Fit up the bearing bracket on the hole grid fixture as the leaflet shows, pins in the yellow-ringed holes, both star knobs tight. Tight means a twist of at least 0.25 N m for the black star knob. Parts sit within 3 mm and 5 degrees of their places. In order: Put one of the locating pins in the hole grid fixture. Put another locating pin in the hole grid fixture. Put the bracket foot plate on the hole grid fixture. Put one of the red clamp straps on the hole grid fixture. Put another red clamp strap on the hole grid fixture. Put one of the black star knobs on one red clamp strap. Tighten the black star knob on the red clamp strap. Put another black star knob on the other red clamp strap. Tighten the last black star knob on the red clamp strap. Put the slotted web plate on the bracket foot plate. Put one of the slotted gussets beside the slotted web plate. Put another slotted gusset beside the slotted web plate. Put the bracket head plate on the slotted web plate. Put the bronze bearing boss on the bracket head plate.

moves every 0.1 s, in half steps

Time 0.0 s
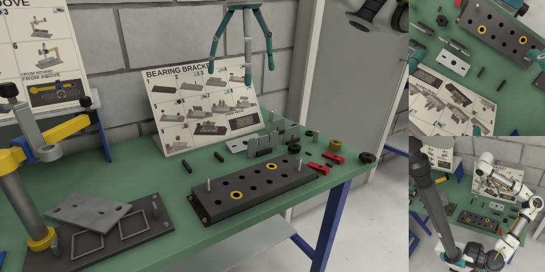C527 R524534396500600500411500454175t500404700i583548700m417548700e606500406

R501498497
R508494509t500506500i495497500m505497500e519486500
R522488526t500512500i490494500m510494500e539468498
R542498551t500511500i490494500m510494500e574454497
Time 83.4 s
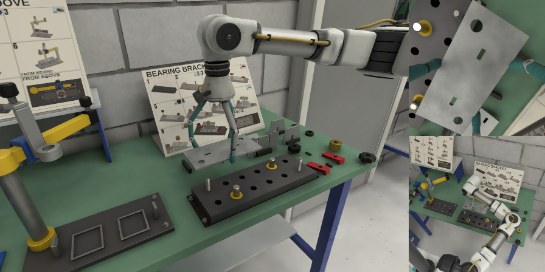C527 R507582384500600501457499590111t500433699i552529699m448529700e598523373

R621500411e615512505
R606508420e600514500
R575522440e572516497
R548530460
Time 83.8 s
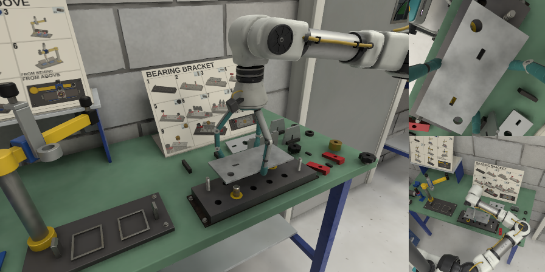C527 R525584371500600500457500590111t500433699i552529699m449528700e615525374

R524526478
R509514487498500497500
R503502493498500497500
hold
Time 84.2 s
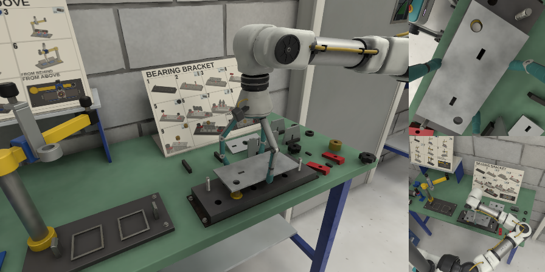C527 R527588369501600499457501590111t500433699i552529699m449528700e617527373

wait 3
R499494498
R498496501
R498498501
R497502499
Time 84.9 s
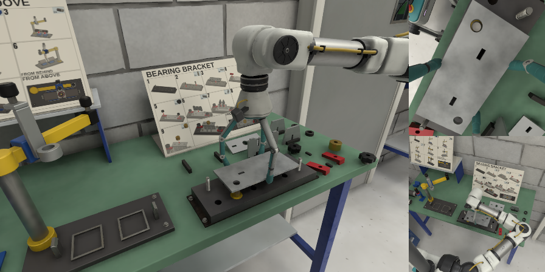C527 R527588370501600499457501590111t500433699i552529699m449528700e617527373

R497504499
R498506497
R498506497
R500508496
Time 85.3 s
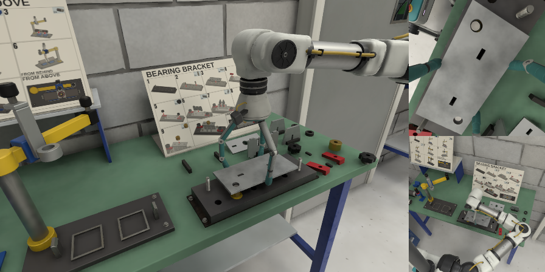C527 R527590370501600499457501590111t500433699i552529699m449528700e617528373

R500508496
R499510498
R499508498
R499508498
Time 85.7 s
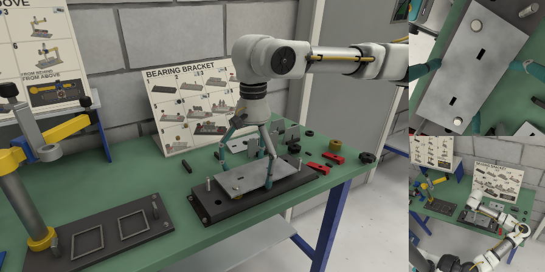C527 R527593370502600499457502590111t500433699i552529699m449528700e617529373

R501508497
R500508496
hold
R499492498i501502500m499503499
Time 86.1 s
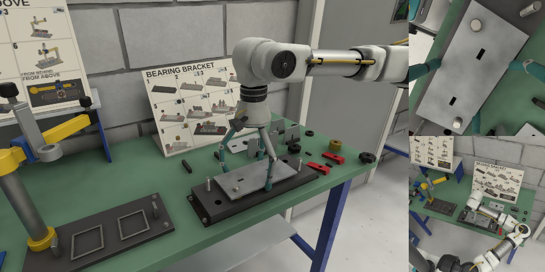C527 R527594370501600500457501590111t500432699i552528699m449528700e617530373

R499492498i502504500m498505499
Ri502504501m497505499
Ri502499501m498499500
Ri500493501m499494501
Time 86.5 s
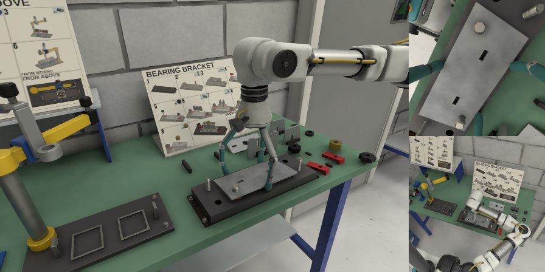C527 R527594369501600499457502590115t500437700i554536700m446535699e617530373

R496494505500500500500i499488501m502490502
R496498505t500519500i495491500m505491501
Rt500509500i499495500m501496500
Rt500501500i500502500m499502499
Rt500501500i502503500m498503499
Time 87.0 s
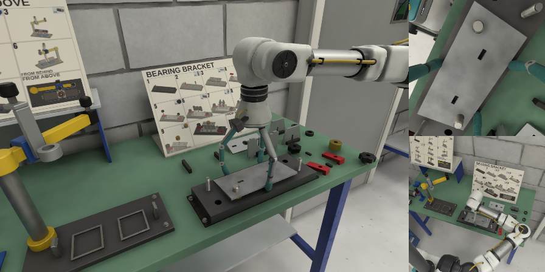C527 R527594369501600500457501590116t500433700i553533700m446533699e617530373

Rt500501500i503503500m498503499
R499500498t500500501i503502500m497502500
Rt500498500i504502500m496502500
Rt500494500i507502500m493503501
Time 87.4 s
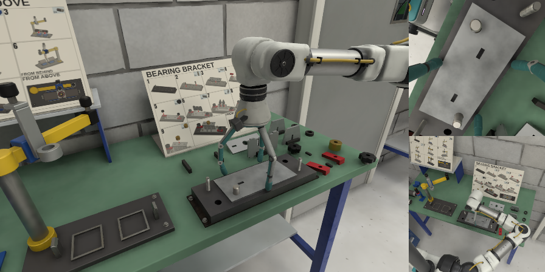C527 R527594370501600499457502590125t500431700i558537700m441537699e617530373

Rt500494500i507501500m494501501
hold
Rt500499500
Rt500501500i500499500
hold
R499490498
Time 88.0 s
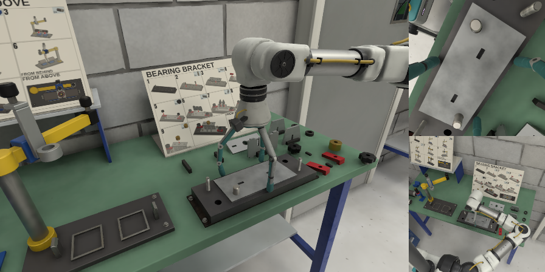C527 R527594370501600499457502590134t500426700i563537700m436537700e617530373

R501478497
R501468497
R501464497m500499500
R499470498
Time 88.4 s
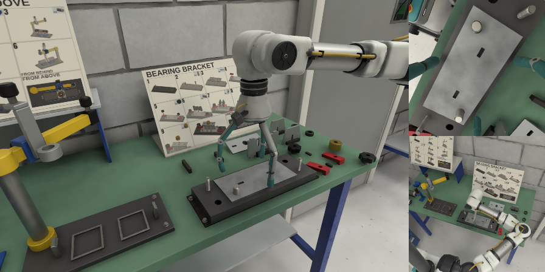C527 R527590370501600499457501590134t500426700i563537700m436537700e617529373

R499480498
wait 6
R498498497
hold
hold
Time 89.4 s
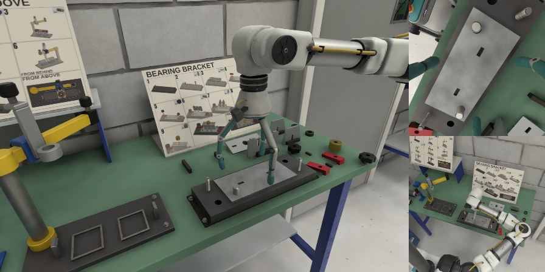C527 R527588370501600499457502590134t500426700i563537700m436537700e617527373

hold
R507474500500478500500t500503500i498499500m503499500
R521452503498454501500t500509500i493496500m508496500
R546440509498430501500t500511500i491494500m510495500
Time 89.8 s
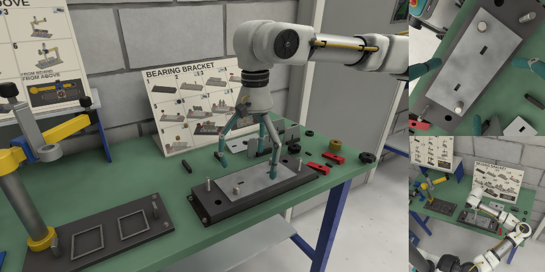C527 R528585370501600499446502584122t500433700i558534700m442534700e617526373

R570446512497418499500t500511500i491494500m510494500
R591464516497410499500t500511500i491495500m510494500
R602480518497408499500t500511500i490495500m510494500
R606494520496408500500t500512500i490495500m510494500
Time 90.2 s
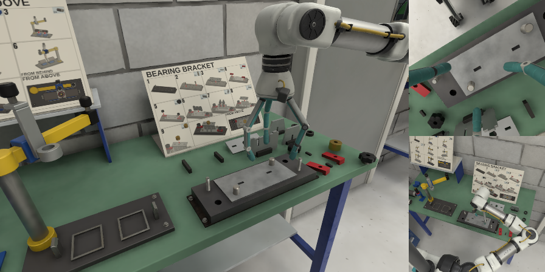C527 R541579373501600498414502551092t500448700i546527700m455526700e628523372

R607502519496408500500t500512500i490494500m510494500e603496472
R607506519496406500500t500512500i490494500m510494500
R607508519497406499500t500512500i490494500m510494500
R606512517496406500500t500512500i489494500m511494500
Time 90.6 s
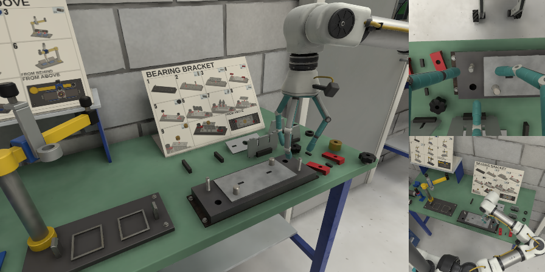C527 R558581376502600497400502505061t500465700i533519700m468519700e644523367

R603518517496406500500t500506500i490494500m509495500
R598530516496408500500t500505500i495497500m505497500
R588542515496410500500t500504499i497498499m503498499
R569552511496422500500t500510498i490494497m510494497
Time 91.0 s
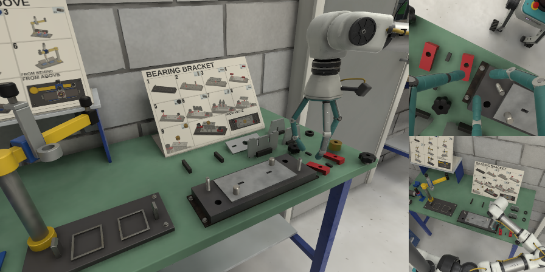C527 R573586379503600495409501458044t500473699i525515699m476514699e657524361

R546556506497436499500t500501500i499499500m501500500
R525542503498458501500t500497501
R512524500500476500500
hold
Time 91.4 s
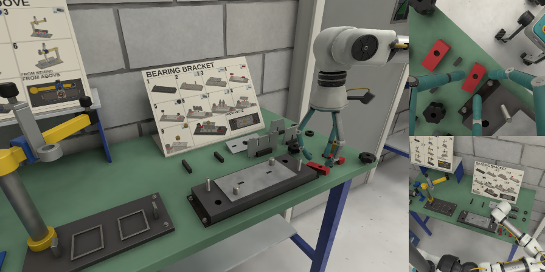C527 R577592380504600495421500439043t500472700i524514700m476514699e662526358

Rm499500500
hold
hold
R498506497
R495516496
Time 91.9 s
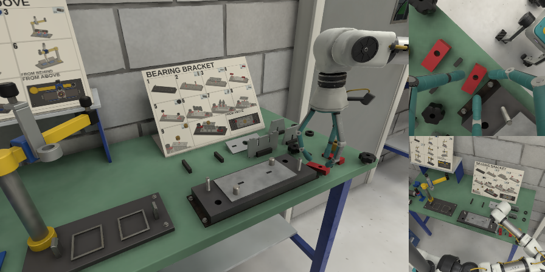C527 R577593379504600495422500438044t500472700i524514700m475514700e662527358

R495526496
R496532498
R498532497
R499528498
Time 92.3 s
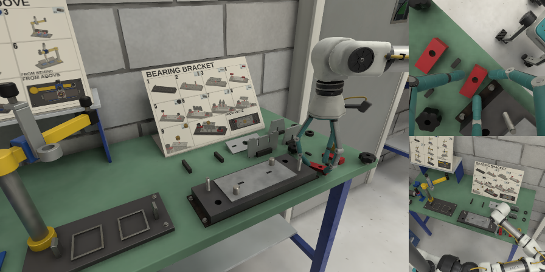C527 R577598379504600495422500438044t500472700i524514700m475514700e662528358

R499518498
hold
hold
hold
hold
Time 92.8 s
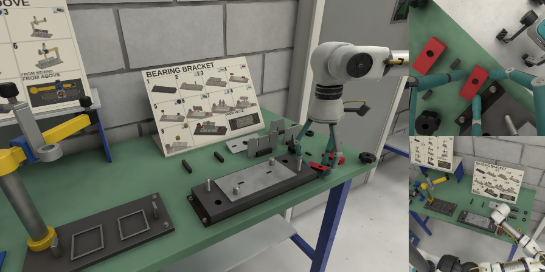C527 R577600380504600495422500438043t500472700i525514700m476513699e662529358

Rt500508500i491495500m509495501
Rm510495501
hold
Rt500505499i495496499m505497499
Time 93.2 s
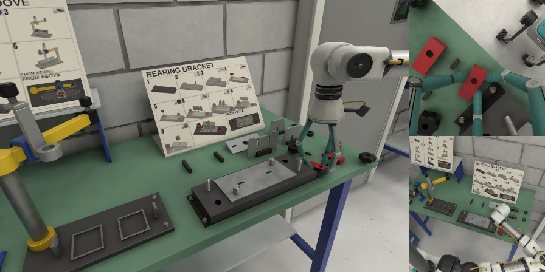C527 R577600379504600495422500438029t500477700i517511700m484511701e662529358

Rt500508499i494494499m505496500
Rt500511498i492493498m506496500
Rt500513497i492491497m507496500
Rt500515496i493490496
Rt500516495i494488496
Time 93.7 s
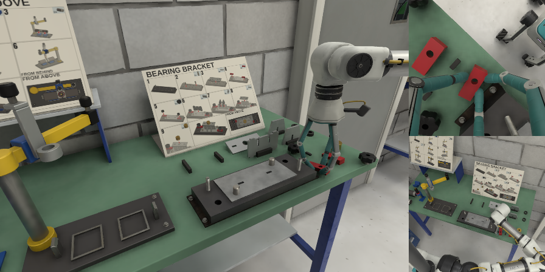C527 R577600380504600495422500438024t500479700i515511700m488512702e662529358

hold
hold
R498474497500506500500e503484501
R495450496502514499500
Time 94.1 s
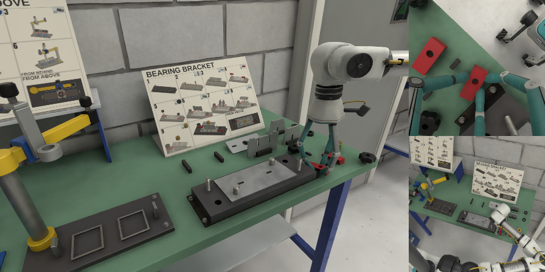C527 R577599379504600495421500438024t500480700i515511700m489513702e662529358

R484418494503532498500
R466400488505550497500
R433400481505566497500
R403414472507576496500
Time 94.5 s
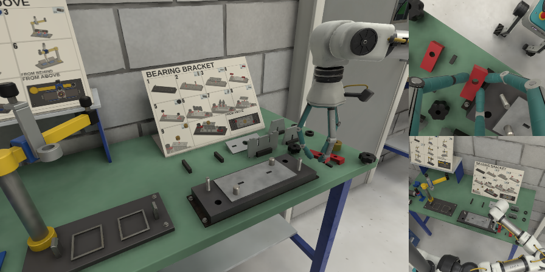C527 R573587379504600496410502456024t500480700i515511700m489513702e658525360

R376440463507582496500
R362462458508586497500e377490553
R353478456506586498500e369488548
R352486455506588498500e367470540
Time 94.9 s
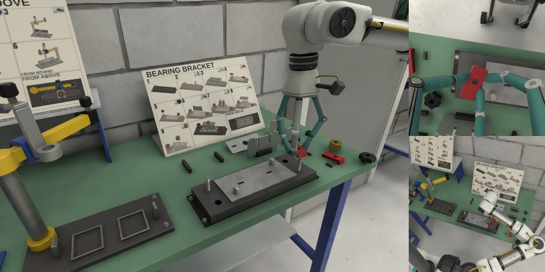C527 R556580374505600498400505493024t500480700i515511700m489513702e640523369

R350490456507586500500e364468532
R350492456509588499500e359472524
R350494456509586499500e356482516
R350492456507588500500e355488507
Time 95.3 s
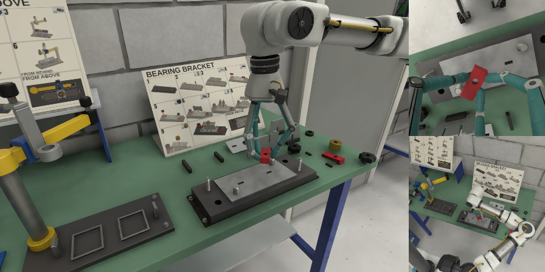C527 R531579367505600500410505542024t500480700i515511700m489513702e618518374

R352492455508586502500e356490497
R354492454508584502500e360490490
R367498455508578502500
R383508461508570502500
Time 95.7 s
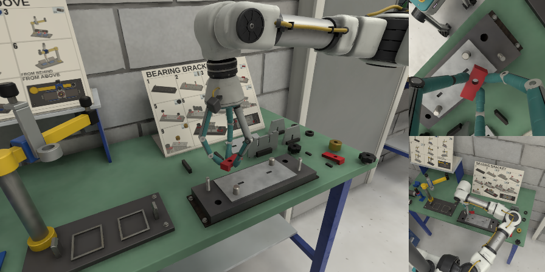C527 R509578361506600501436503577024t500480700i515511700m489513702e595516373

R416520473507552503500
R448530481504534502500
R475526490
hold
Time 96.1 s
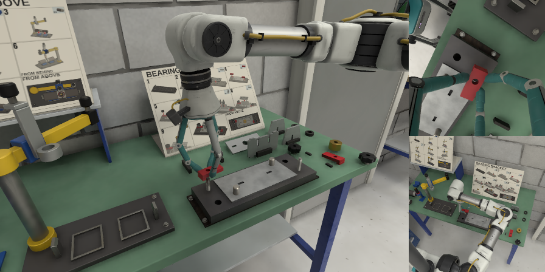C527 R498582358506600502456501590024t500480700i515511700m490513702e585518371

R495506496501502502500
hold
hold
hold
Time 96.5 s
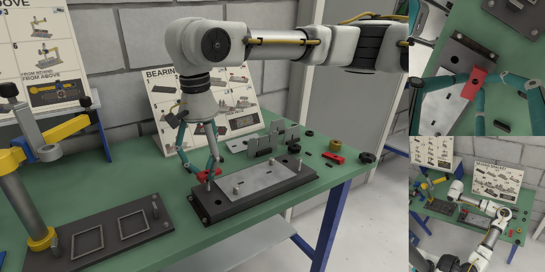C527 R497583358505600502457500590024t500480700i515511700m490513702e584519371

R501496497502506499500
R501494497505510497500
R501496497507514496500
R499496498507514496500
